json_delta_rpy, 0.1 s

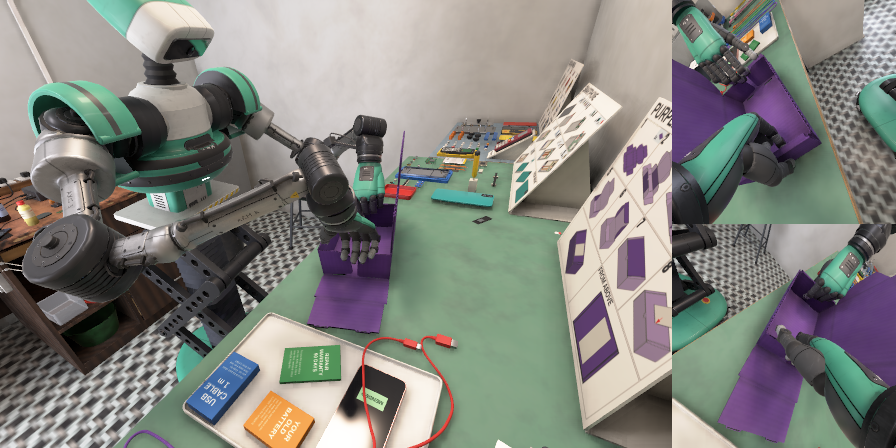R 529 -172 54, 5 -19 -98, -5 98 -19, 0, tips 64 95 80, 23 81 105, 5 84 111, -13 79 106, -32 68 91. L 493 82 29, -1 17 -99, -14 98 16, 2, tips 16 -33 123, 17 -56 123, 7 -45 57, -10 -43 56, -22 -42 51. Base. Camera 696 -570 395, -35 80 -49, 93 36 -8

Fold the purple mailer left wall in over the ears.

{"left": {"position": {"x": 0.4, "y": -0.1, "z": 0.1}, "grip": 0.00, "thumb": {"thumb_x": -0.4, "thumb_y": 1.5, "thumb_z": 0.2}, "index": {"index_x": -0.1, "index_y": -1.2, "index_z": 0.0}}}
